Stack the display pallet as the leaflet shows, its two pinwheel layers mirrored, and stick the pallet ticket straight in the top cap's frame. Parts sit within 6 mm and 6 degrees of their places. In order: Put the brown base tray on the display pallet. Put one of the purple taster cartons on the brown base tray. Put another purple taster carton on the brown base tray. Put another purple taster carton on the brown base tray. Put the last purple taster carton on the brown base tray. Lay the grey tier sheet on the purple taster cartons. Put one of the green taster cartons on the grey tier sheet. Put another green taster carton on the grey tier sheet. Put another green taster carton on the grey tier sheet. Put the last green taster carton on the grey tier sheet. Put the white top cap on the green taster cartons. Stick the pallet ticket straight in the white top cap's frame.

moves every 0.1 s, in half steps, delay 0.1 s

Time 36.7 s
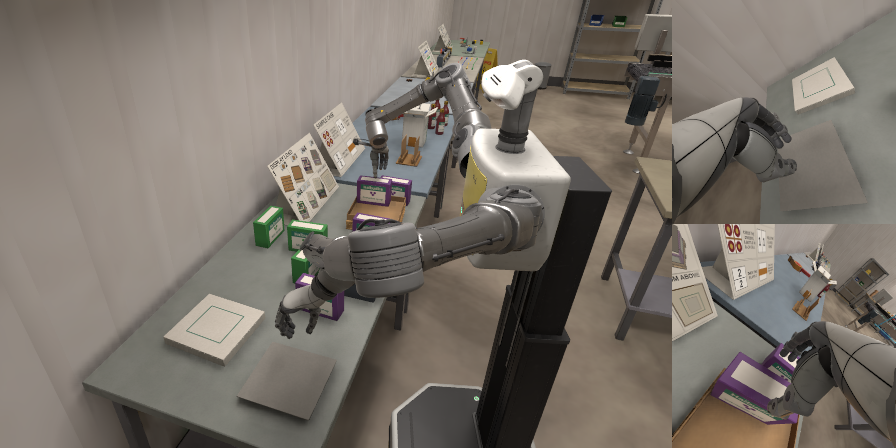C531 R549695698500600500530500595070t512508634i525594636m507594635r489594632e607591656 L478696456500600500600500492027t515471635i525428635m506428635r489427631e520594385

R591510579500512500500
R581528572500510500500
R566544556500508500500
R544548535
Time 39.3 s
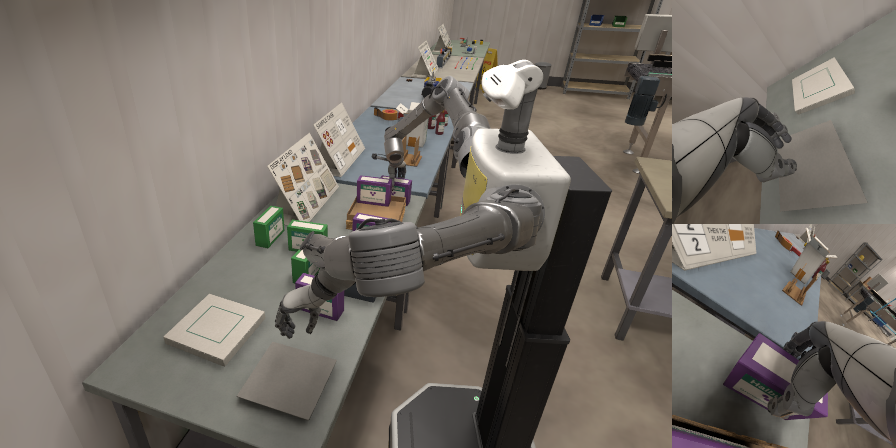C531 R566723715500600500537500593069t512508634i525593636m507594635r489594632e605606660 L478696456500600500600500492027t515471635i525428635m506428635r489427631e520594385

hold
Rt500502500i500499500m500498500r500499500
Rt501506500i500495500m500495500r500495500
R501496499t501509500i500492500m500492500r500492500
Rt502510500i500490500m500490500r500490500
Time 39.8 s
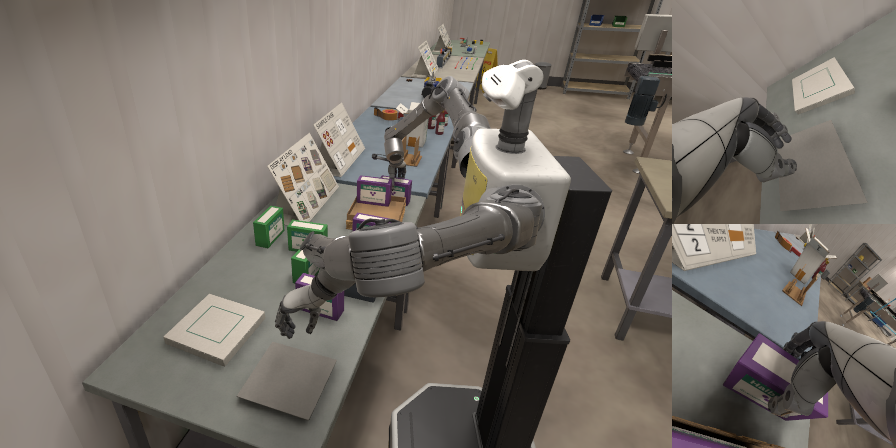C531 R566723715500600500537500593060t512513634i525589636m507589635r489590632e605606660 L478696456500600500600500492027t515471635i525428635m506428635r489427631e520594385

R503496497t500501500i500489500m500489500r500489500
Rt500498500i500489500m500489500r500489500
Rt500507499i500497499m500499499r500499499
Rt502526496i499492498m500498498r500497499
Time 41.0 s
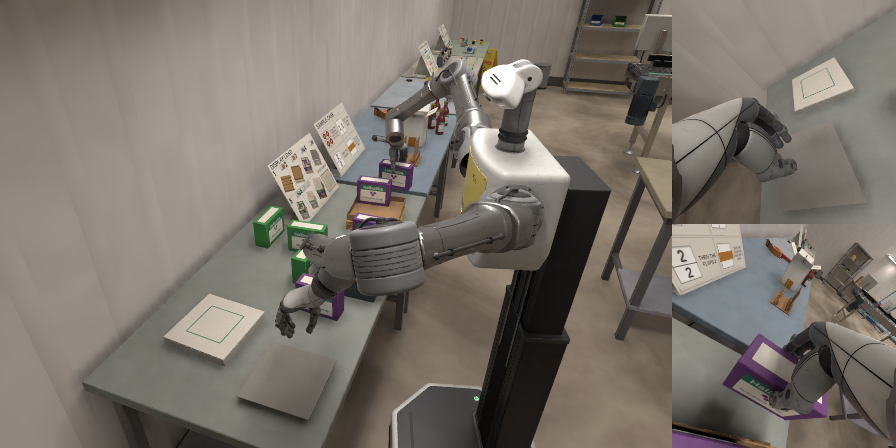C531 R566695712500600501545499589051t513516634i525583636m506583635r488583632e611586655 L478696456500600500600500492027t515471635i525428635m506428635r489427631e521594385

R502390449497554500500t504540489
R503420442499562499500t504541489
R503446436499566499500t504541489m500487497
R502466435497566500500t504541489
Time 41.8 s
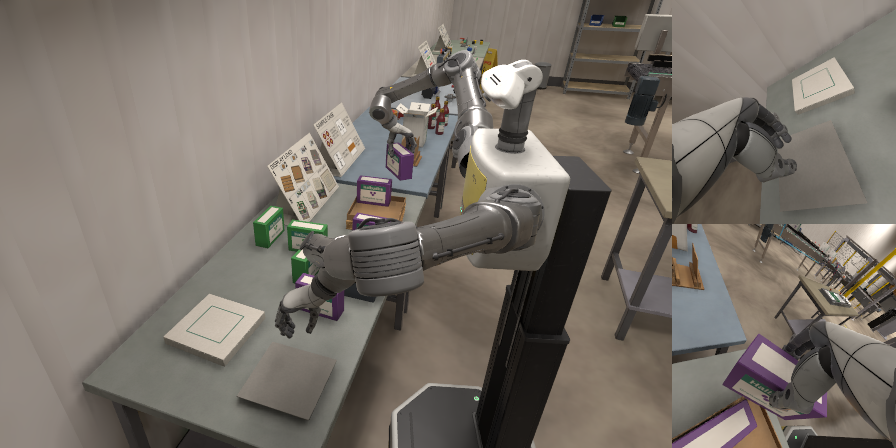C531 R566674688500600501599500516051t513516634i526583636m507583636r488583632e611583653 L478696457500600500600500492027t515471635i525428635m506428635r489427631e520594385

R507478438497566500500t504541488
R506492442499560499500t504541488
R504508449499552499500t504541488
R501526466497534500500t504541488
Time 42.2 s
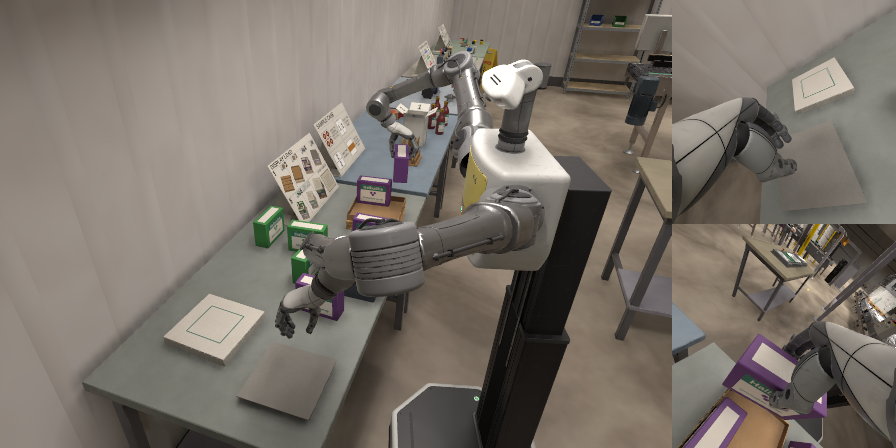C531 R567674678500600501598500480051t513516634i526583636m507583636r488583632e610584654 L478696456500600500600500492027t515471635i525428635m506428635r489427631e520594385

R498530483499516501500t504541488
R499520493t504541488
Rt504541488
Rt504541488
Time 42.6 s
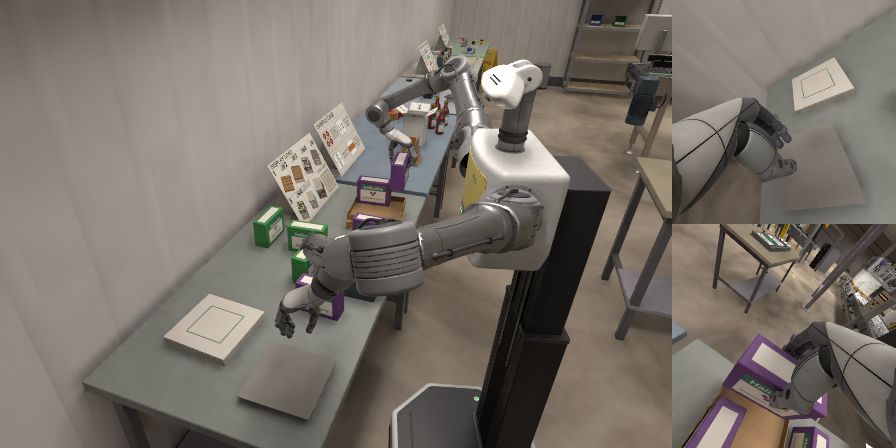C531 R566680677500600500596500473051t513516634i526583636m507583636r488583632e609587655 L478696457500600500600500492027t515471635i525428635m506428635r489427631e520594385

Rt504541488
Rt504541488
Rt504541488
R502502496499500501500t504541488
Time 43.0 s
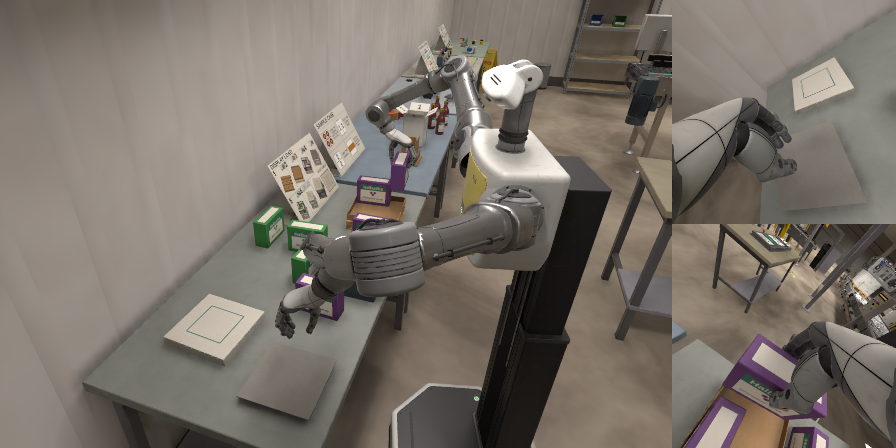C531 R566680676500600500596500473051t513516634i526583636m507583636r488583632e609587655 L478696456500600500600500492027t515471635i525428635m506428635r489427631e520594385

R502520493t504541488
R503542492499500501500t504541488
R502562490t504541488i497477494r501494499
R496566490t504541488
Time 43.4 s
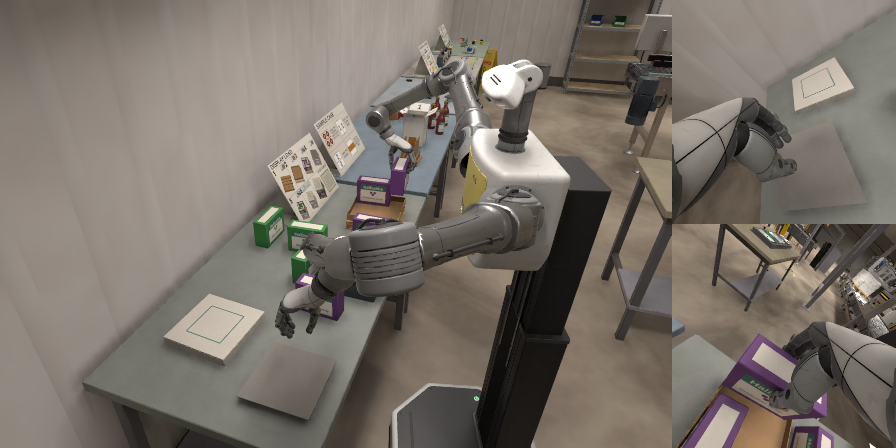C531 R566689675499600499596500473051t513516634i525583636m507583636r489583632e607592657 L478696456500600500600500492027t515471635i525428635m506428635r489427631e520594385

R486560488t504541488
R485548490t504540488m500487496e474546511
R490540493t504540488e477538508
R497536494t504541488r500494499e483532505
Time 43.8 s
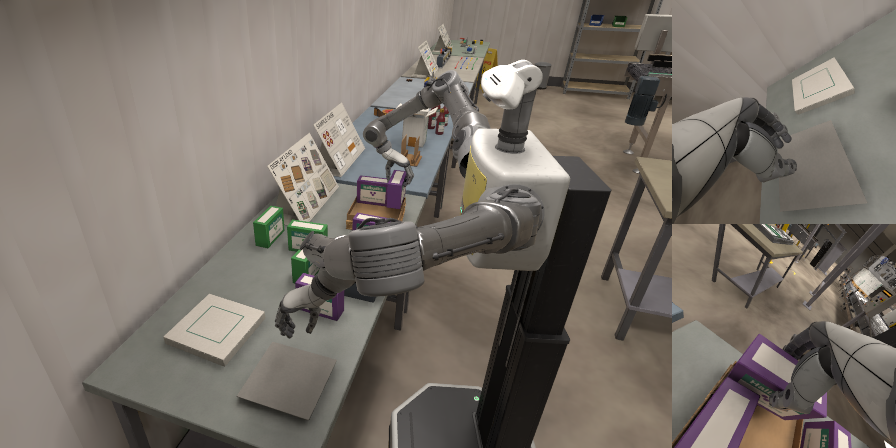C531 R563703674500600499596500473051t513516634i525583635m507583636r489583632e603602659 L478696457500600500600500492027t515471635i525428635m506428635r489427631e520594385

R506534497t504540488e486530505
R506530497t504540488e487526504
R506520497t504540488
R503510497t503540488
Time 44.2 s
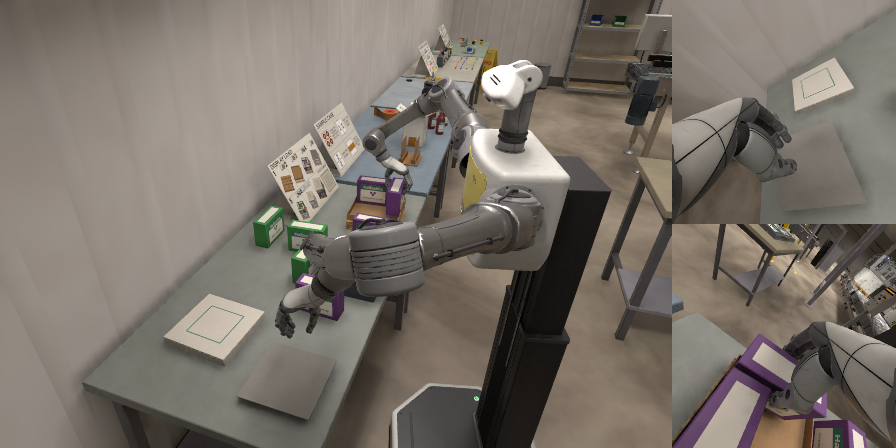C531 R564711674499600499596500473051t513516634i525583635m507583636r489583632e601607660 L478696457500600500600500492027t515471635i525428635m506428635r489427631e521594385

Rt503540488
R503494497t503540488
R503494497t503540488
Rt503540489i498477495
R501492499t503540489
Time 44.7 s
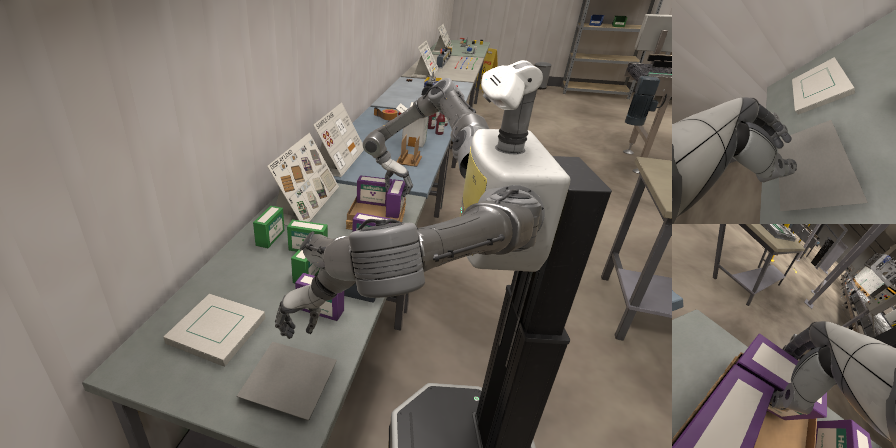C531 R564711674499600499596500473051t513516634i525583636m507583635r489583632e601607660 L478696456500600500600500492027t515471635i525428635m506428635r489427631e521594385

R500492500500498500500t503540489
R501492501t503541488
Rt503540488
Rt503541488
Rt503540488
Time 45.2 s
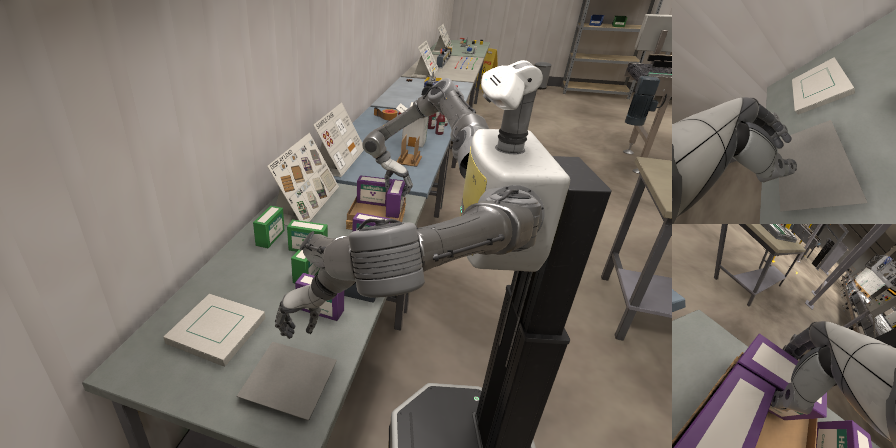C531 R564711675499600499596500474052t513515634i525583636m507583635r489583632e601607660 L478696456500600500600500492027t515471635i525428635m506428635r489427631e521594385

Rt503540488
R503496497t501521496i499488498m500493498r500497499
R503494497t500500501i500499500m500499500r500500501
Rt500499500i500501500m500501500r500501500
R503494497i500501500r500501500
Rt500501499i500501500m500501500r500501499
R502496496t500500499i500501500m500501500r500502500
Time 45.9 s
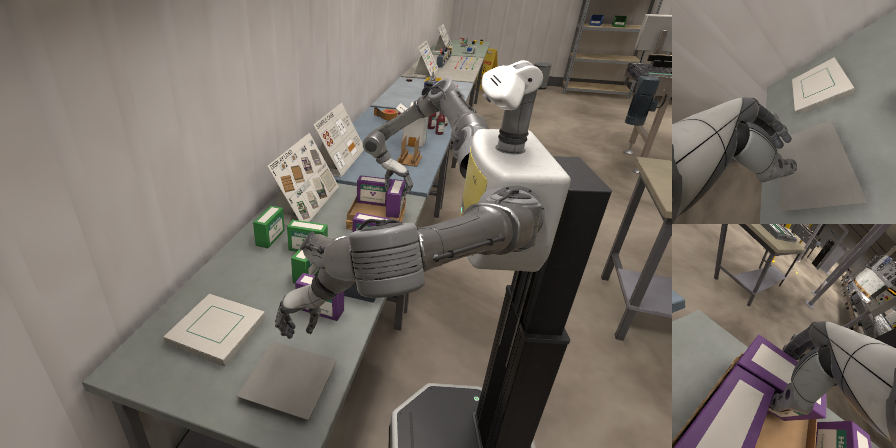C531 R564711675499600499596500474056t512513634i525584636m507585636r489585632e601607660 L478696456500600500600500492027t515471635i525428635m506428635r489427631e520594385

R502486496t500497500i500505500m500505500r500505500
R503468497t499494500i500507500m500508500r500508500
R500440494500502500500t499494500i500509500m500509500r500509500
R495416486500508500500t500497500i500505500m500505500r500505500
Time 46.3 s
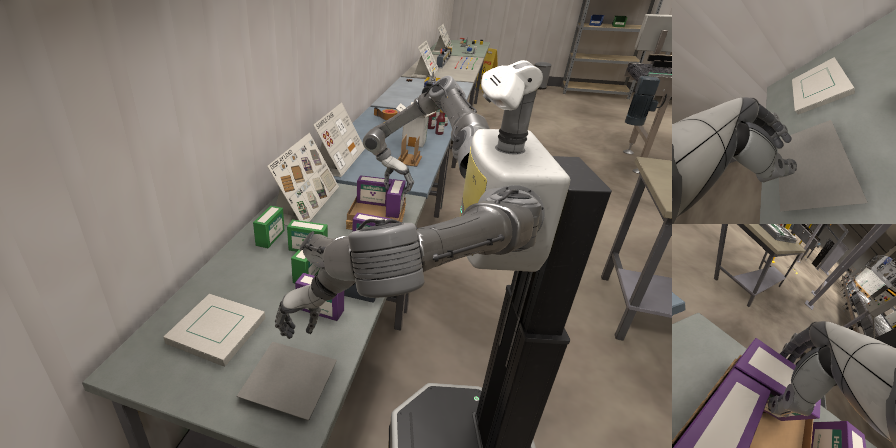C531 R564702674499600499596500473070t511507634i525593636m507593636r489593632e602603659 L478696456500600500600500492027t515471635i525428635m506428635r489427631e520594385

R487418471500524500500t500501500
R476448454500544500500
R469482441499558499500
R465506440499562499500
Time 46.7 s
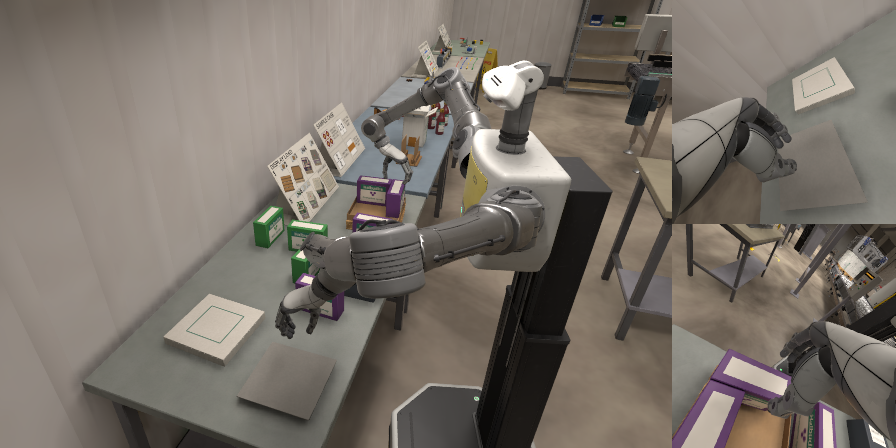C531 R559693666499600500586501449069t512508634i525594636m507594636r489594632e604598658 L478696456500600500600500492027t515471635i525428635m506428635r489427631e520594385

R464516438497564500500
R462520434499564501500
R465522431499564501500
R465524431499566501500
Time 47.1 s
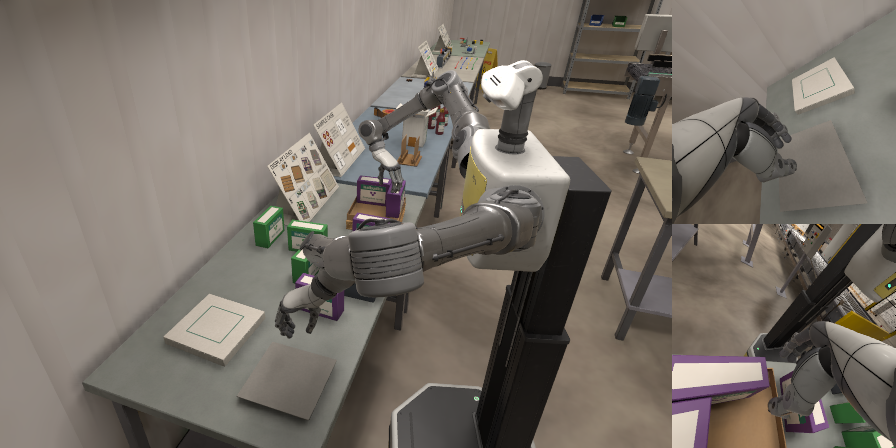C531 R550698652500600500550500413069t512508634i525594636m507594636r489594632e603601659 L478696456500600500600500492027t515471635i525428635m506428635r489427631e520594385

R465526431499566501500
R465526431499564501500
R467524433499564501500
R468520431499564501500
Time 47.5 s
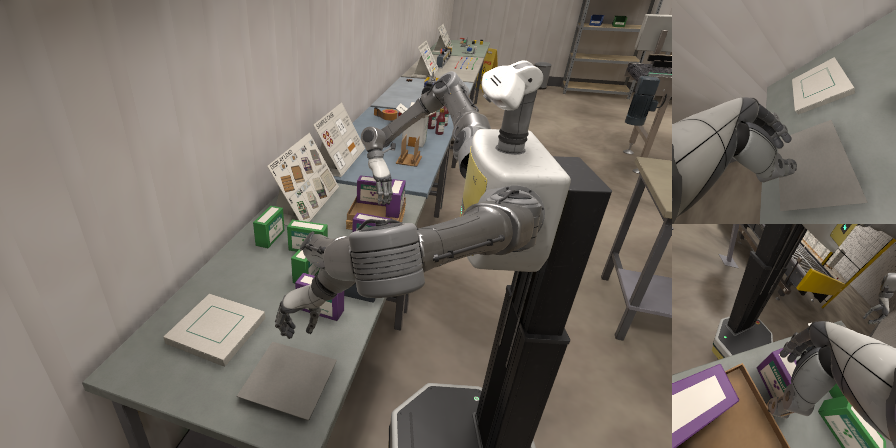C531 R544703640500600500512500401069t512508634i525594636m507594636r489594632e605601659 L478696456500600500600500492027t515471635i525428635m506428635r489427631e520594385

R469518433499562501500
R471516434500558503500
R476514446500548503500
R483510461499534501500
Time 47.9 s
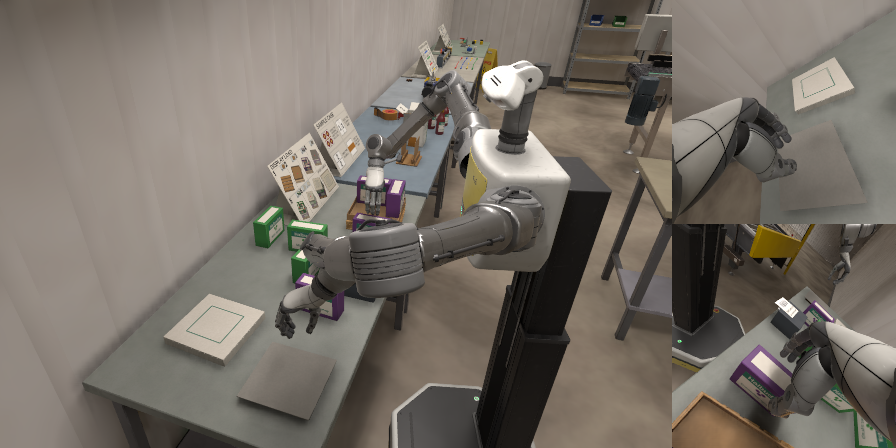C531 R538706627501600501473501404069t512509634i525594636m507594636r489594632e606600659 L478696456500600500600500492027t515471635i525428635m506428635r489427631e520594385

R489506477499520501500
hold
R502498496500502503500
R503498497
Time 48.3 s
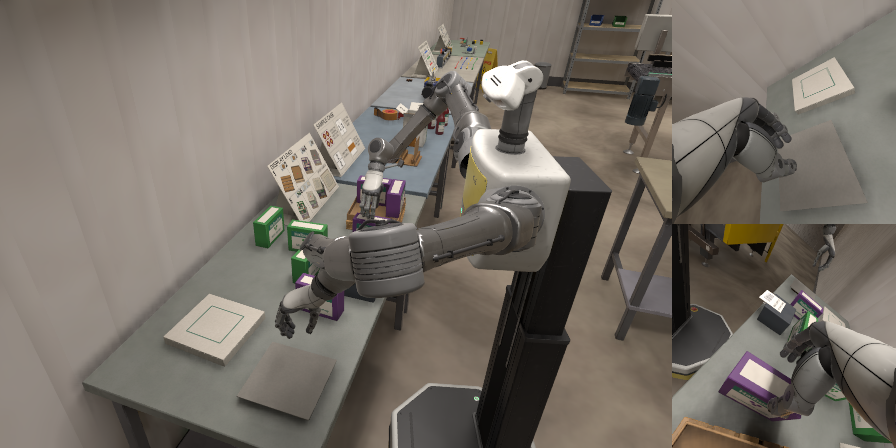C531 R536707625500600500464500407069t512509634i525594636m507594636r489594632e606601659 L478696456500600500600500492027t515471635i525428635m506428635r489427631e520594385

hold
R502510496
R500530497
R501548499
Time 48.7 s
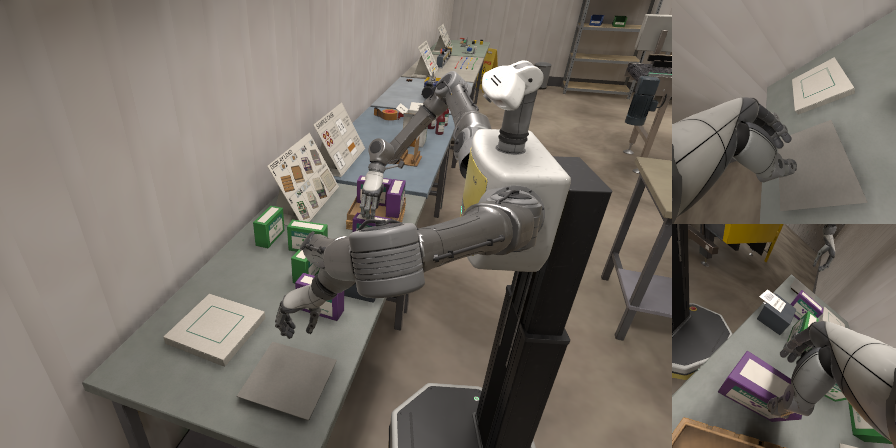C531 R536710624500600500464500407069t512509634i525594636m507594636r489594632e606603659 L478696456500600500600500492027t515471635i525428635m506428635r489427631e520594385

R501556501
R501554501
R501546501
R501532499
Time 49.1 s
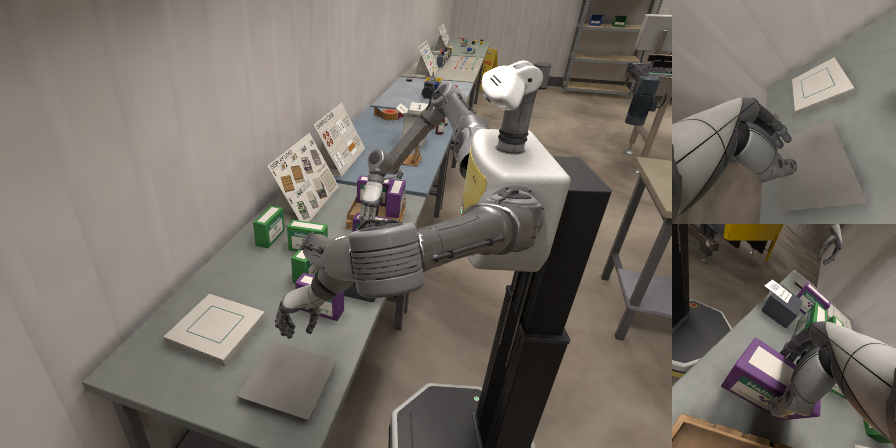C531 R536721625500600500464500407069t512509634i525594636m507594636r489594632e604612660 L478696456500600500600500492027t515471635i525428635m506428635r489427631e520594385

hold
hold
hold
hold
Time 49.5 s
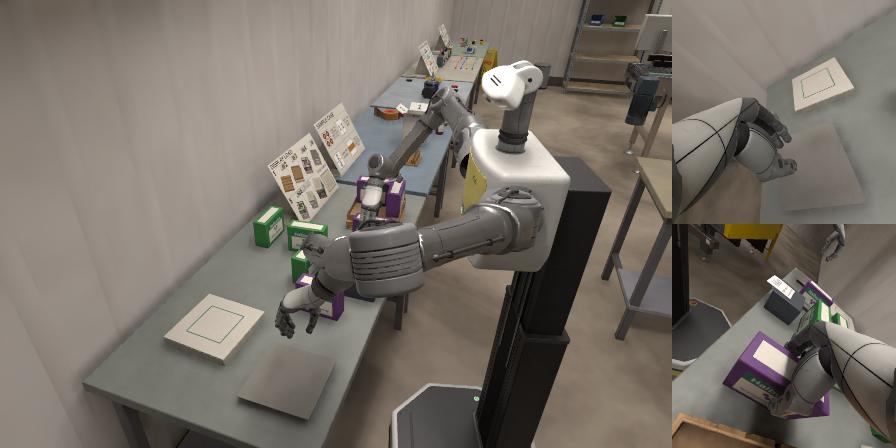C531 R536723625500600500464500407069t512509634i525594636m507594636r489594632e603614660 L478696456500600500600500492027t515471635i525428635m506428635r489427631e520594385

Rt500502500m500498500r500499500
R503496500t501506500i500496499m500495499r500495500
R504494499t501509500i500493499m500491499r500492500
Rt502511500i500490500m500490500r500490500
Rt502511500i500490500m500489500r500489500
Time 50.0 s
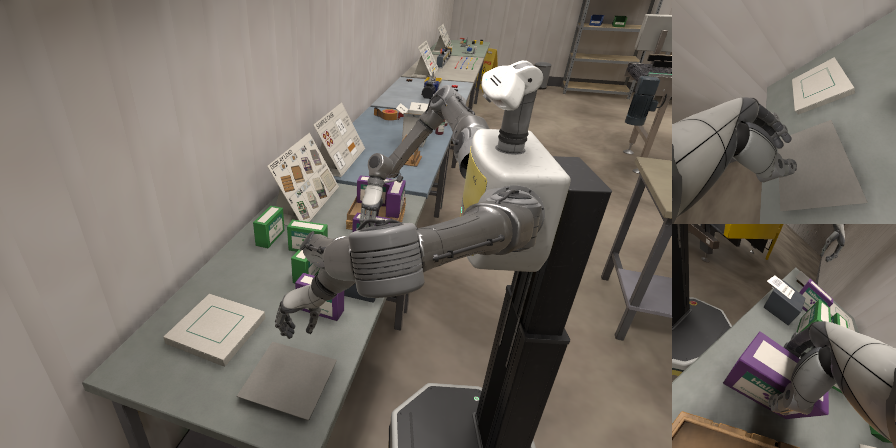C531 R536723625500600500464500407055t513516634i525587635m507586635r489587632e603613660 L478696456500600500600500492027t515471635i525428635m506428635r489427631e520594385

Rt500498500m500501500r500493500
Rt501513498m499497499r500498499
R504494499t502529494i499488498m499494498r500496499
R504480499t504541489i498481496m499489497r500494499
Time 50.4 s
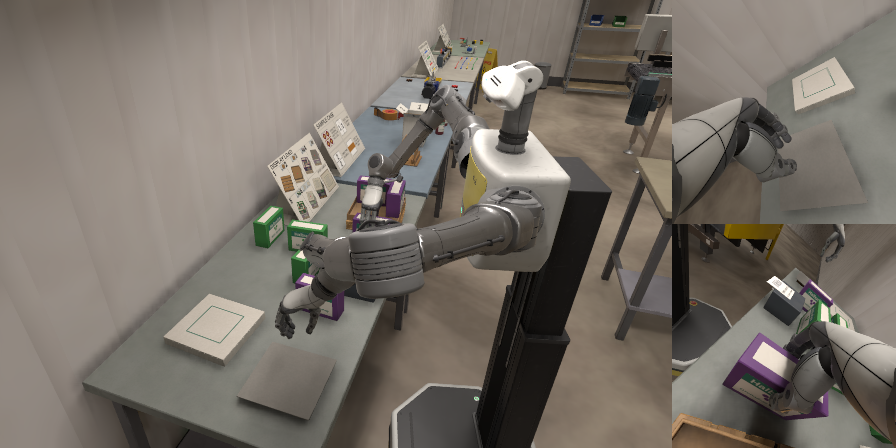C531 R536723625500600500464500407052t513517634i525585635m506585635r489585632e603613660 L478696456500600500600500492027t515471635i525428635m506428635r489427631e520594385

R504460496t503538489r500494499
R504428502t504540488i499477495m500486497
R510402513500498500500t504539488i499477495
R522394537500496500500t504539488
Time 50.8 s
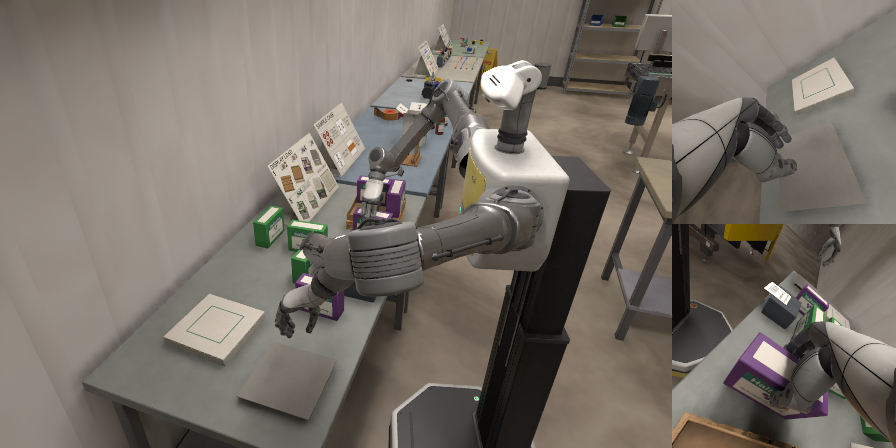C531 R537709627500600500465500406051t513518634i525584635m507585635r489585632e606603659 L478696456500600500600500492027t515471635i525428635m506428635r489427631e521594385

R531398559500494500500t504539488m500487497
R536404570500492500500t503539488
R538406569500492500500t503539488
R536412562500494500500t503539488
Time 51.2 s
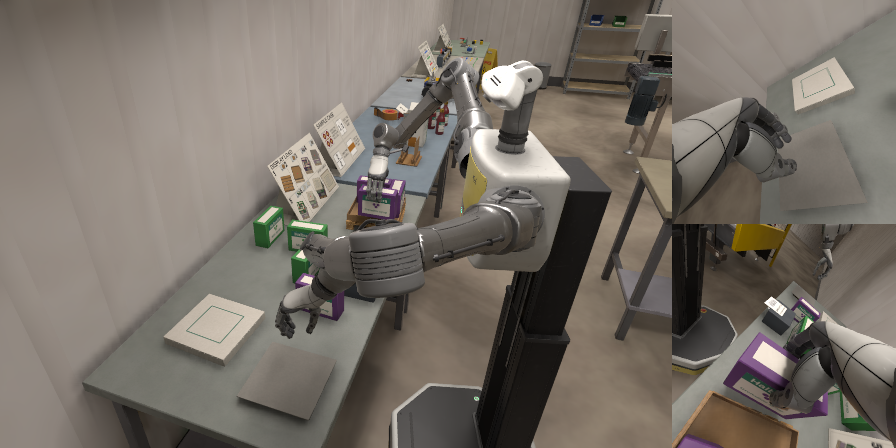C531 R544690642499600500470499405051t513517634i525584635m507585635r489585632e611585654 L478696457500600500600500492027t515471635i525428635m506428635r489427631e520594385

R532420555501496499500t503539488e518458481
R524438540501496499500t503539488e514476489
R518458527t503539488e506488495
R511476512500498500500t503539488e499496499
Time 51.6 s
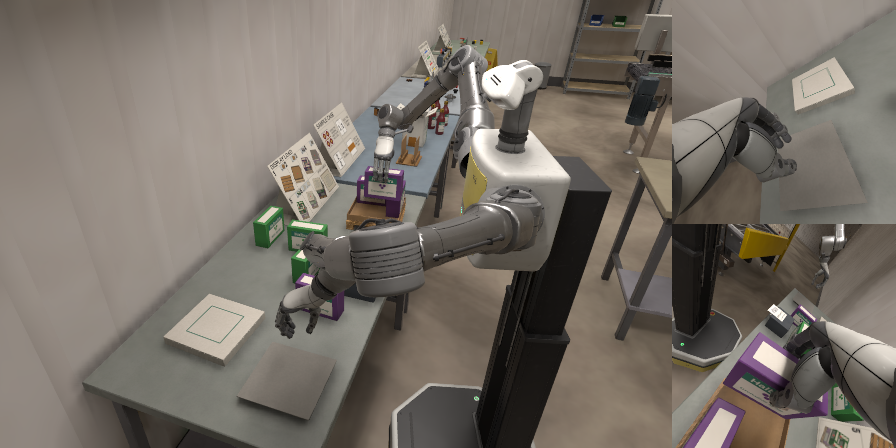C531 R548680650500600500472500404051t513517634i525584635m507585635r489585632e615577650 L478696456500600500600500492027t515471635i525428635m506428635r489427631e520594385

Rt503539488e497502500
R502492496t503539488
Rt503539488
R503494497t503539488
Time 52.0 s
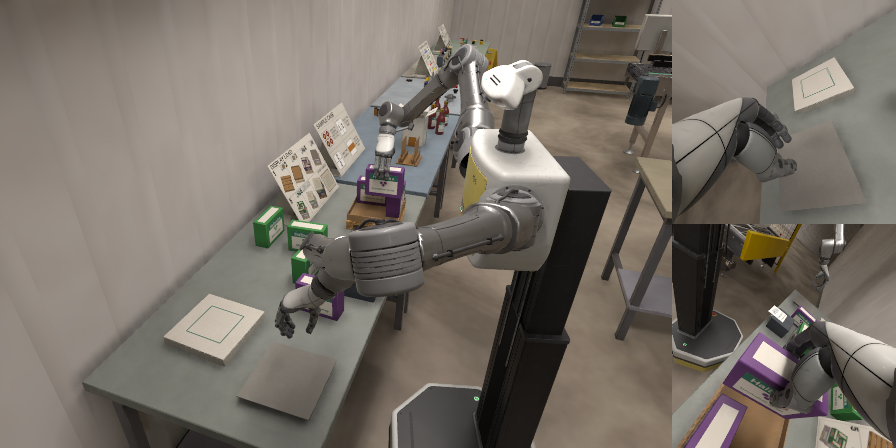C531 R548680650500600500472500404051t513517634i525584635m507585635r489585632e615577650 L478696457500600500600500492027t515471635i525428635m506428635r489427631e520594385

R502510496t503539488
R499532496501500501500t503539488
R494556497t503539488
R490570501t503539488
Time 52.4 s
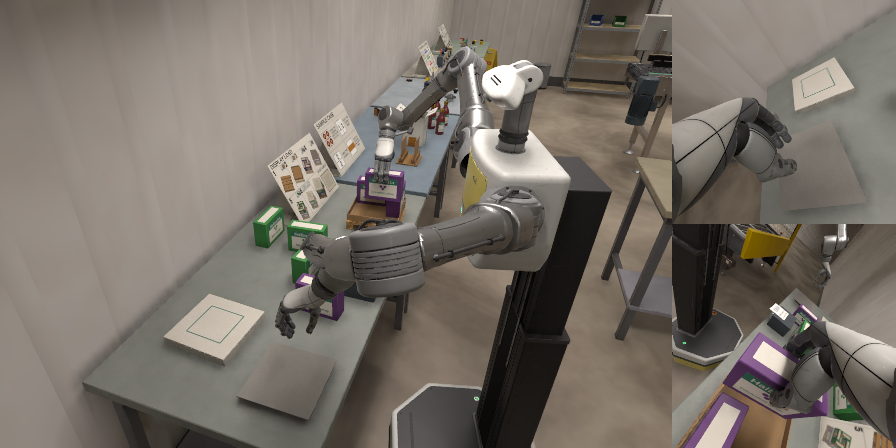C531 R548687650500600500472500404051t513517634i525584635m507585635r489585632e613582653 L478696456500600500600500492027t515471635i525428635m506428635r489427631e520594385

R491568508t503539488
R493556513t503539488
R497544508503500500500t503539488
R501540499t503539488
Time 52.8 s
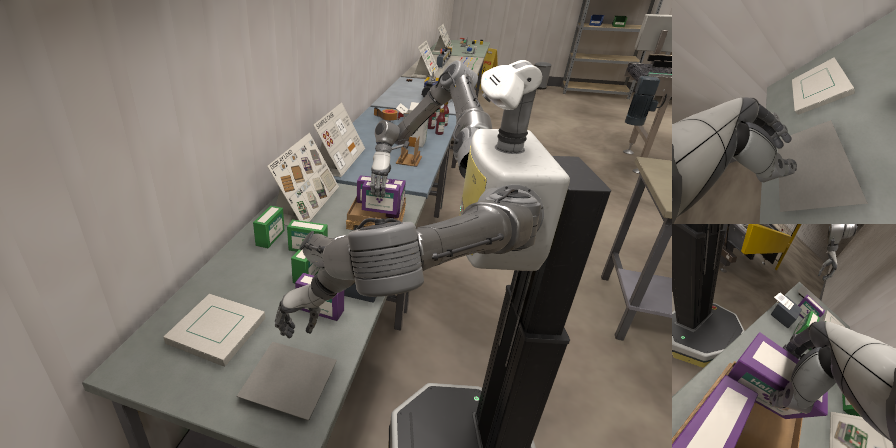C531 R545702652500600500472500404051t513517634i525584635m507585635r489585632e609594657 L478696457500600500600500492027t515471635i525428635m506428635r489427631e520594385

R504536496t503539488
R506532495t503539488
R504524496t503539488
R504514496t503539488
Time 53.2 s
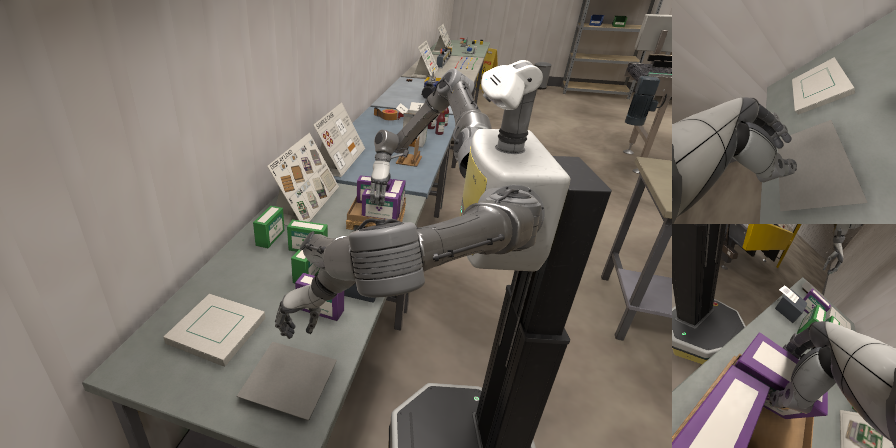C531 R546711652500600500472500404051t513517634i525584635m507585635r489585632e608600658 L478696456500600500600500492027t515471635i525428635m506428635r489427631e520594385

R503504497t503539488
Rt503539488
Rt503539488
Rt503539488
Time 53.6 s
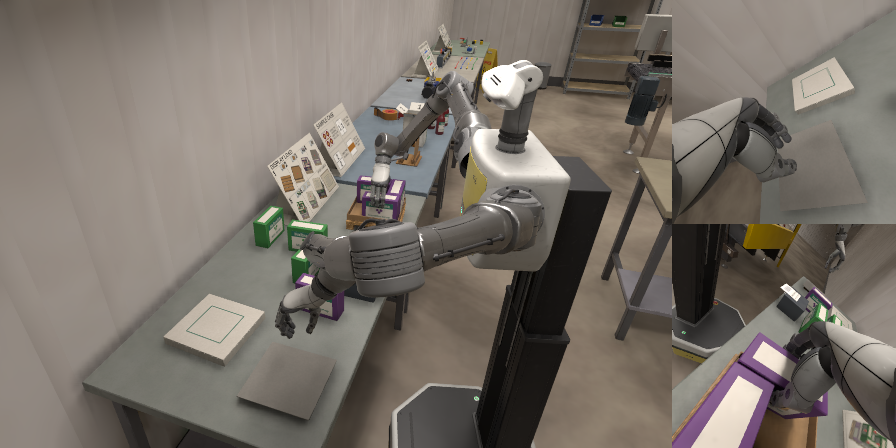C531 R546712652500600501472501404051t513517634i525584635m507585635r489585632e608601659 L478696456500600500600500492027t515471635i525428635m506428635r489427631e520594385

R503494497t503539488
R506494495t503539488
R509492495t503539488
Rt503539488
Rt503539488
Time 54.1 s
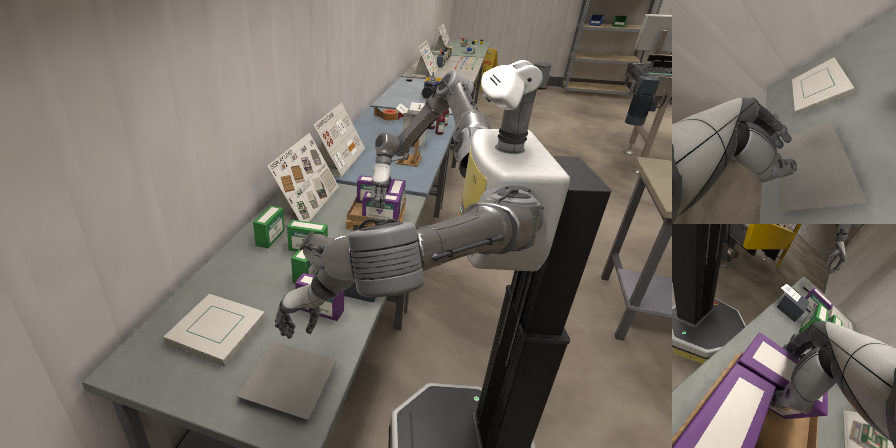C531 R547712652500600501472501404051t513517634i525584635m507585635r489585632e608600658 L478696456500600500600500492027t515471635i525428635m506428635r489427631e520594385

Rt503539488
Rt503539488
R503498497t502530493i498483497m500490498r500495499
R503496497t500511499i499494500m500497500r500498500
Rt500499500i500501500m500501500r500501500
R503494497
Ri500501500m500501500r500501500
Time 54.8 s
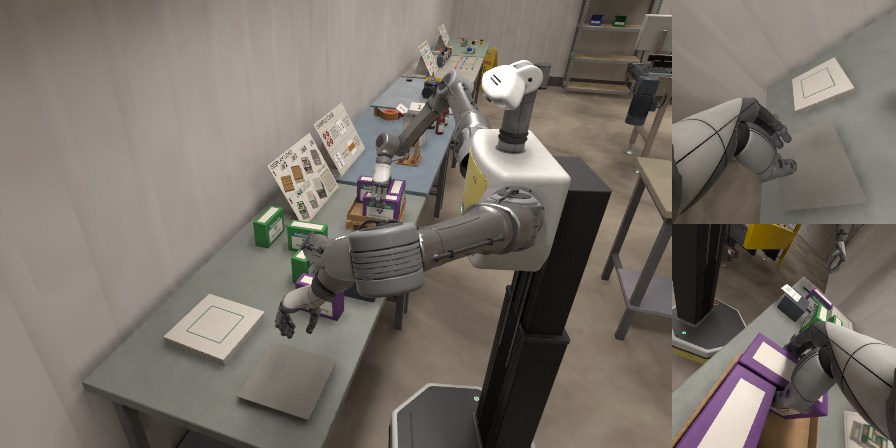C531 R547711651500600501472501404055t513515634i525586636m507586636r489586632e608600658 L478696456500600500600500492027t515471635i525428635m506428635r489427631e520594385

Rt500500499i500501500m500501500r500501500
R502492496t500498500i500503500m500503500r500503500
R502476496t499494500i500506500m500506500r500506500
R503456494t498490500i500509500m500509500r500509500
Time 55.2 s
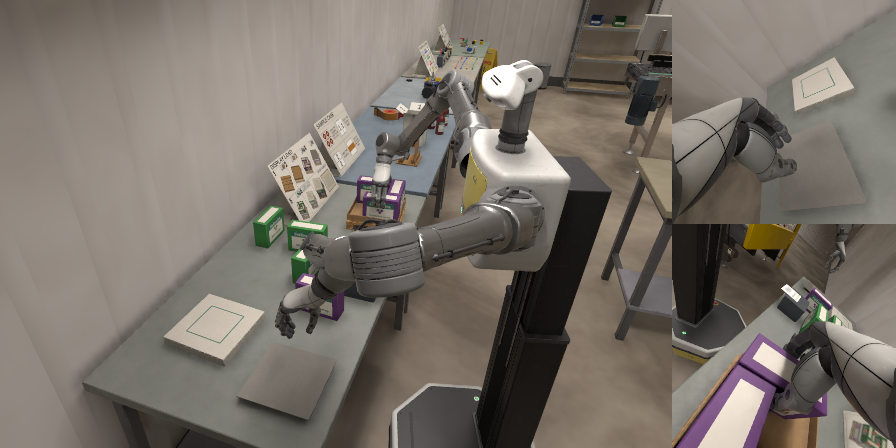C531 R547710651500600501472501404059t513513634i525588636m507588636r489588632e608598658 L478696456500600500600500492027t515471635i525428635m506428635r489427631e520594385

R502426493t499494500i500506500m500506500r500506500
R498402489t500498500i500502500m500502500r500502499
R483398464500498500500t500502500i500498500m500498500
R467412433
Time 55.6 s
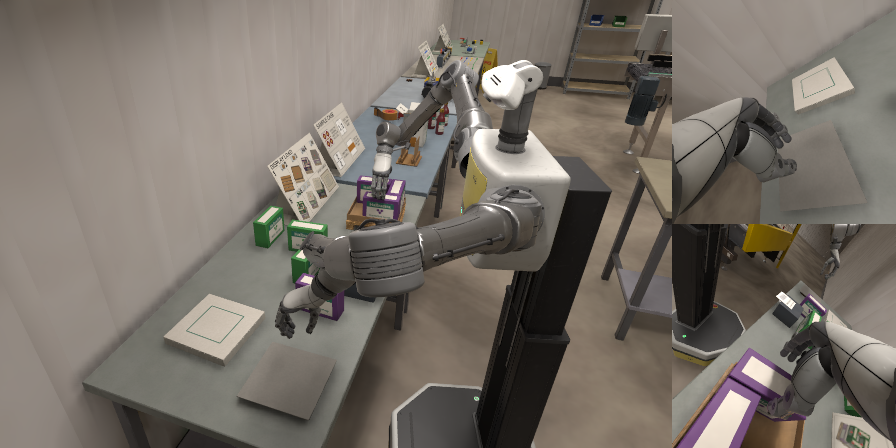C531 R545692648499600501473501404071t511507634i525594636m507594636r489594631e611586654 L478696456500600500600500492027t515471635i525428635m506428635r489427631e520594385

R452450408497496500500
R441484396
R432508390499496501500
R433516388
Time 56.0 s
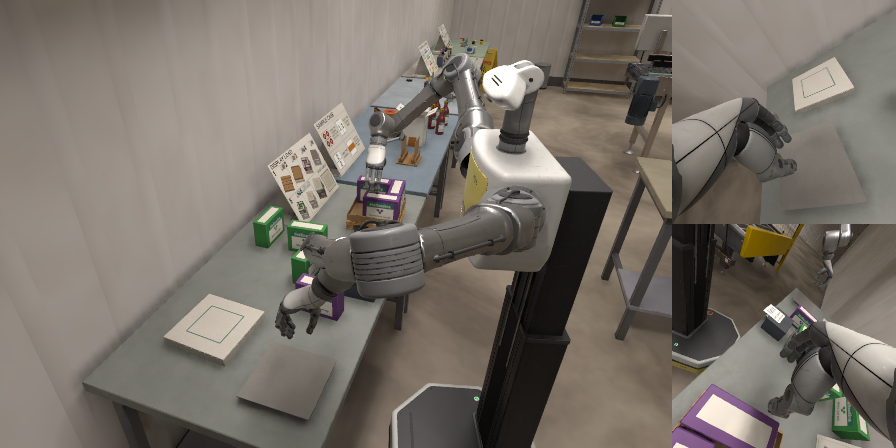C531 R535686631500600501475501403069t512508634i525593636m507593636r489594631e608590656 L478696456500600500600500492027t515471635i525428635m506428635r489427631e520594385

R434520386499498501500
R434520386499498501500
R435520385499496501500
R438518385e408580499
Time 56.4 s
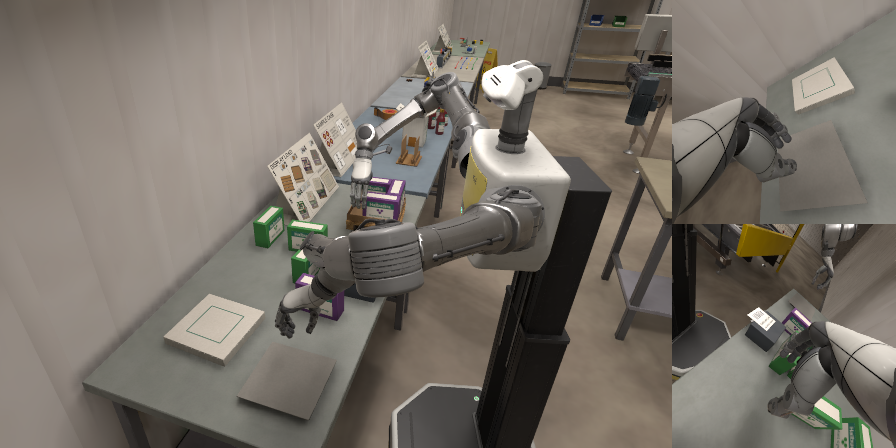C531 R520692605500600501477501403069t512508634i525593636m507593636r489594631e595609660 L478696456500600500600500492027t515471635i525428635m506428635r489427631e520594385

R438520385500498500500
R437524386500498500500
R437522389499496501500
R438516391
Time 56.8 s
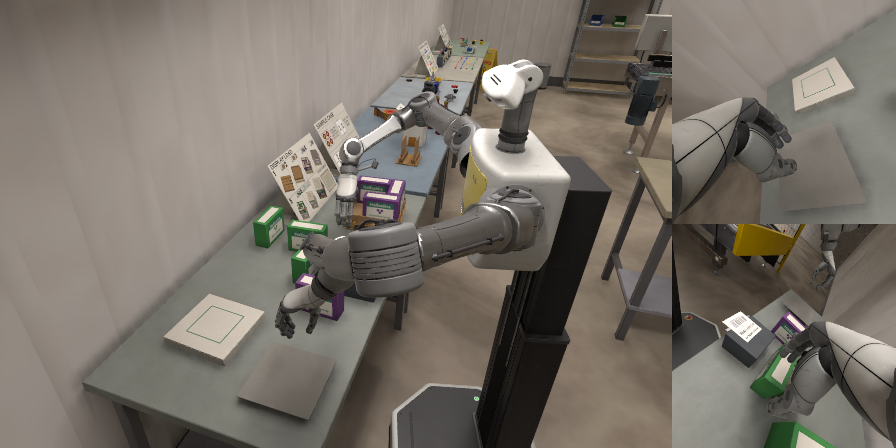C531 R506697582500600501479501402069t512508634i525593636m507593636r489594631e574624656 L478696456500600500600500492027t515471635i525428635m506428635r489427631e520594385

R441518388499496501500
R440524384
R438524385499498501500
R437522389500498503500
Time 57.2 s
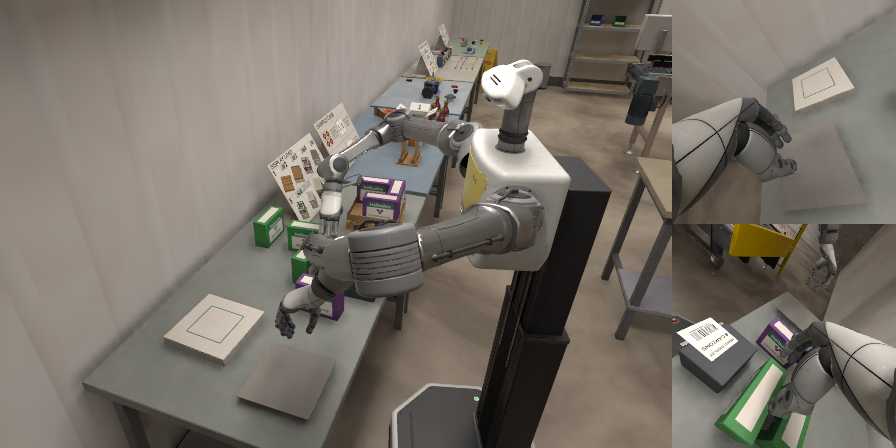C531 R495701561501600501481501402069t512508634i525593636m507593636r489594631e551634644 L478696456500600500600500492027t515471635i525428635m506428635r489427631e520594385

R438522391500496503500
R440522392
R443518402499498501500
R450516412499498501500
